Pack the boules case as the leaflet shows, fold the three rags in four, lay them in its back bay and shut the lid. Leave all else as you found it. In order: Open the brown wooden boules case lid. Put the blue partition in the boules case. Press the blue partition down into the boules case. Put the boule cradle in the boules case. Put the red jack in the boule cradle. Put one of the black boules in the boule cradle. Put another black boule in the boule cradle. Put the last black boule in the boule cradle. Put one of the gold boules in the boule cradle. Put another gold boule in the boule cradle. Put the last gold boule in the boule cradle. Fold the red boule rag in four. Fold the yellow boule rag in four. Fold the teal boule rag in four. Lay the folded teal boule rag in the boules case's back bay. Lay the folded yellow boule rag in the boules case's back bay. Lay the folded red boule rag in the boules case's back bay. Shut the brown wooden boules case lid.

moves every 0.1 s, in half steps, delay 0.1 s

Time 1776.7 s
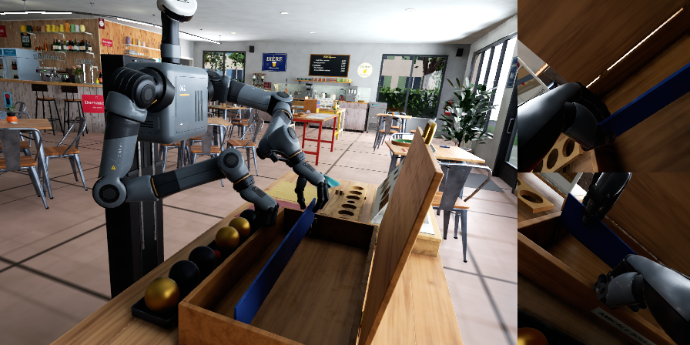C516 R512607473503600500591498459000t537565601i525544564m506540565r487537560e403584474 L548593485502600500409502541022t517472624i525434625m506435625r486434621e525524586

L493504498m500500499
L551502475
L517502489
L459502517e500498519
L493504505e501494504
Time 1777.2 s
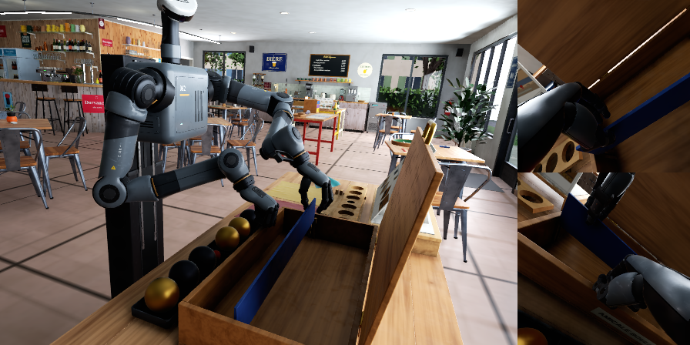C516 R512607473503600500591498459000t537565602i525544564m506540565r487537560e403584474 L545593485501600500409501541022t517473624i525434625m506435624r486434621e525525587

L556502480e501494478
L521502493m500502500e501498496
L459500517e500502523
Rt498501500 L492502507e500500506
L551502484
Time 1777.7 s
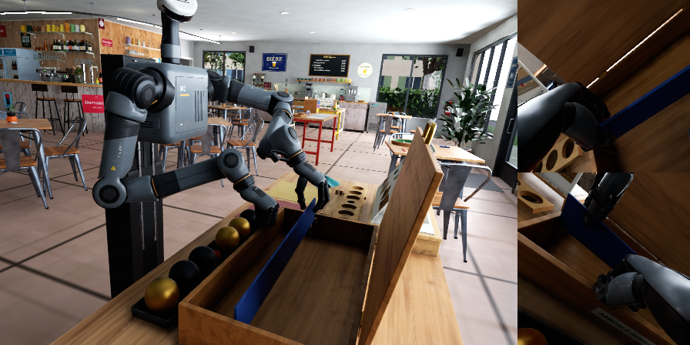C516 R512607473503600500591498459000t537565601i525544564m506540565r487537560e403584474 L544593486502600500409502541023t517472624i525433625m506433625r486434621e525524587

L514504493
L454506514
L489506500
L552504473e500498470
L536502481e501492480
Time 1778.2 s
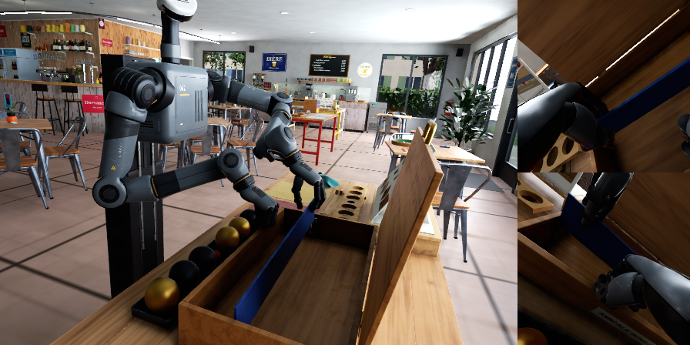C516 R512607473502600500591498459000t537565601i525543564m506540565r487537560e403584474 L547594485502600500409502541021t517472624i525434625m506435625r486434621e525525584

Rt498501501 L487500505e502494510
L479500512t501494499
hold
Lt500499500
hold
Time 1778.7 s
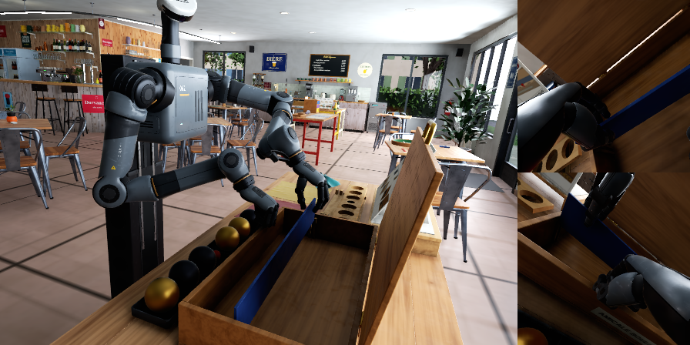C516 R512607473502600500591498459000t537565601i525543564m506540565r487537560e403584474 L546593485502600500409502541020t517471624i525435625m506435625r486435621e525525586

hold
hold
L536502487
L555502480
L496502501
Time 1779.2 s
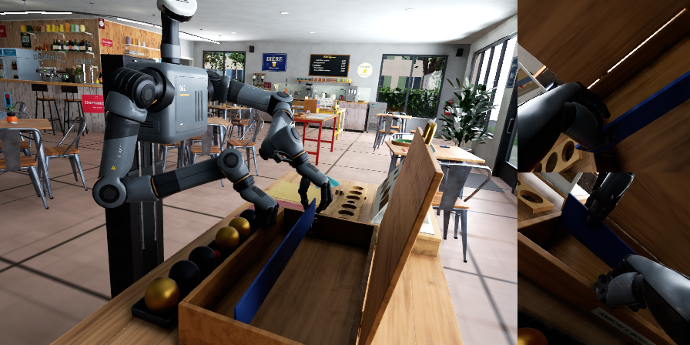C516 R512607473503600500591498459000t537565601i525544564m506540565r487537560e403584474 L551593483501600500409501541030t516481625i525435625m506435625r486435621e525525583

L444504527t501489498e501500532
L493506505t501492498e501496504
L563504473t500498499e500496470
L519504489e500500494
Rt498500501 L453502523e500502530
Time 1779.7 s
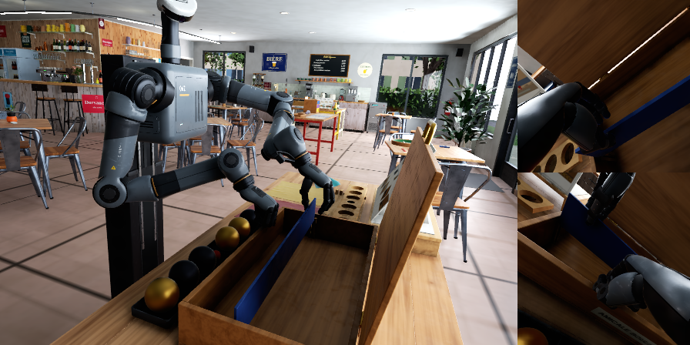C516 R512607473503600500591498459000t537565602i525544564m506540565r487537560e403584474 L549593483501600500409501541027t516478624i525434625m506435625r486435621e525524584

L493504511t501491499e500500513
L563502479t500498500e500496477
L518504491e501496496
L448502521
L488504509t502491499
